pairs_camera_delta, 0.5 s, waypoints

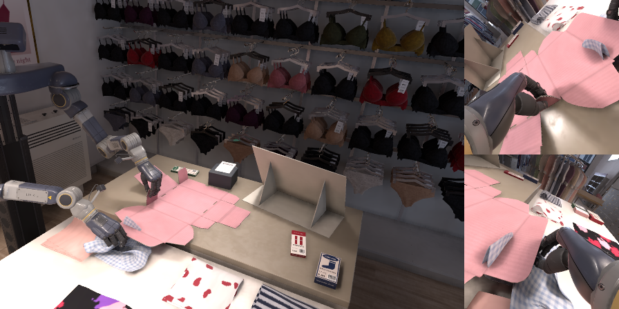R -409 318 1193, 22 81 54, 87 10 -49, 9, tips 15 33 125, 25 59 127, 6 57 126, -10 40 66, -21 39 59. L -355 169 1423, -7 91 42, -87 -26 43, 0, tips 15 -42 124, 24 -54 125, 7 -54 125, -10 -40 64, -21 -39 57. Base. Camera 820, 7 -91 -41

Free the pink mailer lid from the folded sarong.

R: position x=+0 y=-3 z=-4 rotation rx=+0.0 ry=-0.1 rz=+0.0 grip=-9 thumb thumb_x=+0 thumb_y=+8 thumb_z=-2 index index_x=-2 index_y=-7 index_z=-1 middle middle_x=+0 middle_y=-8 middle_z=-2 ring ring_x=+0 ring_y=+0 ring_z=+0 little little_x=+0 little_y=+0 little_z=+0 | L: position x=+0 y=+0 z=+0 rotation rx=-0.4 ry=+0.1 rz=+0.1 thumb thumb_x=+4 thumb_y=-30 thumb_z=-15 index index_x=-3 index_y=+13 index_z=-6 middle middle_x=-2 middle_y=+15 middle_z=-8 ring ring_x=+0 ring_y=+0 ring_z=-6 little little_x=+0 little_y=+0 little_z=-5 | base forward=+0 left=+0 turn_left=+0.0
